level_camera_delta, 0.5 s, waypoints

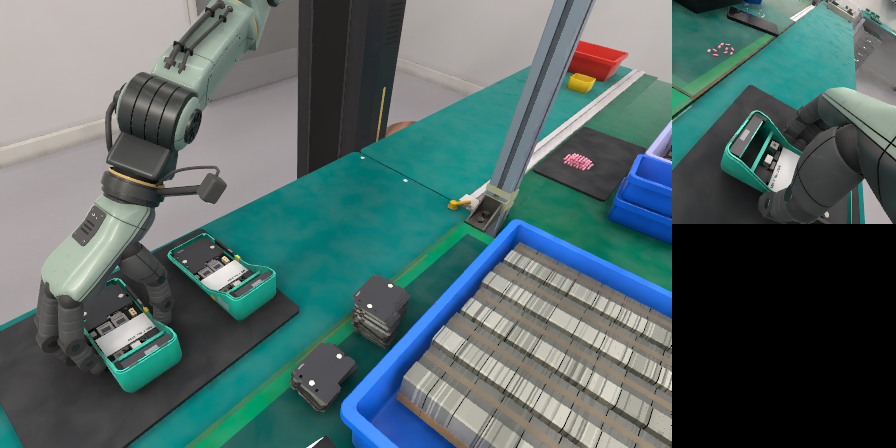R -219 439 304, 13 98 -12, -68 0 -74, 64, tips 19 14 149, 27 97 150, 5 97 150, -17 97 145. Camera 460, 4 64 77, 100 -7 0

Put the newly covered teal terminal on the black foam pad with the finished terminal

R500500500500500500522t500488500i500512500m500512500r500512500
